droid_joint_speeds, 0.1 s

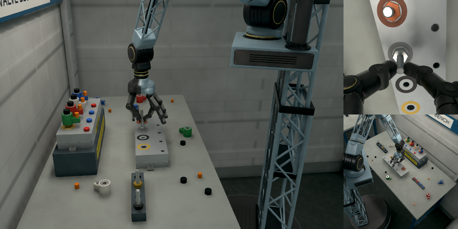R joints -55 57 -35 122 79 30 129, 533 214 126, 0 0 -100, -99 -11 0, 6, tips 0 -17 175, 30 97 176, 0 13 177, -30 97 176. Torso joints 767. Base. Camera 123 1445 684, 20 -90 -39, -97 -22 1

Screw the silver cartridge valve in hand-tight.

[-0.08, 0.03, -0.07, -0.03, -0.12, 0.02, 0.32, 1.00, 0.000, 0.030, -0.020, 0.000, 0.000, 0.000, 0.000, -0.030, -0.030, 0.000, 0.000, 0.000, 0.000, 0.000, 0.000, 0.00]
